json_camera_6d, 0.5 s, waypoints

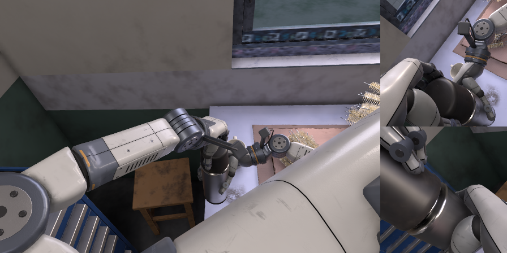R 53 153 696, -62 75 -25, -72 -40 57, 54, tips -4 5 123, 22 73 124, 4 75 126, -12 84 122, -26 93 107. L 64 66 619, 10 66 75, -46 70 -55, 65, tips 14 -5 124, 21 -85 125, 3 -86 126, -13 -79 121, -28 -90 109. Camera 830, -10 -66 -74
{"right": {"position": [0.053, 0.153, 0.696], "rotation": [-0.330, -0.532, -0.780, -0.716, -0.397, 0.574], "gripper": 0.054, "thumb": [-0.004, 0.005, 0.123], "index": [0.022, 0.073, 0.124], "middle": [0.004, 0.075, 0.126], "ring": [-0.012, 0.084, 0.122], "little": [-0.026, 0.093, 0.107]}, "left": {"position": [0.064, 0.066, 0.619], "rotation": [0.880, 0.292, -0.374, -0.464, 0.697, -0.547], "gripper": 0.065, "thumb": [0.014, -0.005, 0.124], "index": [0.021, -0.085, 0.125], "middle": [0.003, -0.086, 0.126], "ring": [-0.013, -0.079, 0.121], "little": [-0.028, -0.090, 0.109]}}

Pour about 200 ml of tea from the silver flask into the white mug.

{"right": {"position": [0.050, 0.149, 0.698], "rotation": [-0.356, -0.571, -0.739, -0.559, -0.504, 0.659], "gripper": 0.039, "thumb": [0.006, 0.046, 0.121], "index": [0.021, 0.051, 0.119], "middle": [0.005, 0.063, 0.121], "ring": [-0.012, 0.078, 0.122], "little": [-0.026, 0.085, 0.109]}, "left": {"position": [0.066, 0.064, 0.620], "rotation": [0.966, -0.246, 0.081, 0.237, 0.714, -0.658], "gripper": 0.051, "thumb": [0.019, -0.054, 0.112], "index": [0.020, -0.057, 0.120], "middle": [0.004, -0.069, 0.122], "ring": [-0.012, -0.074, 0.120], "little": [-0.028, -0.087, 0.110]}}
